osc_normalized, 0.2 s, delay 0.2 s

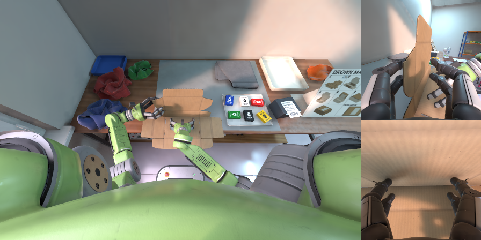R 424 -10 28, 71 0 -70, 0 100 0, 121, tips 18 -68 147, 18 69 146, -18 68 147, -18 -68 147. L 461 112 160, 31 -95 8, -95 -31 2, 40, tips 18 28 147, 18 -28 146, -18 -28 147, -18 28 147. Base. Head 0 64. Camera 92 0 738, 44 0 -90, 0 -100 0

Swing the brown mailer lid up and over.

[0.000, 0.000, 0.000, 0.000, 0.000, 0.000, -0.91, 0.000, 0.000, 0.000, 0.000, 0.000, 0.000, 0.000, 0.000, 0.000, 0.000, 0.000, 0.000, -0.015, 0.000, -0.003, 0.000, -0.022, 0.000, 0.37, 0.000, 0.000, 0.000, 0.000, 0.000, 0.000, 0.000, 0.000, 0.000, 0.000, 0.000, 0.000, 0.000, 0.000, 0.000, 0.000, 0.000]
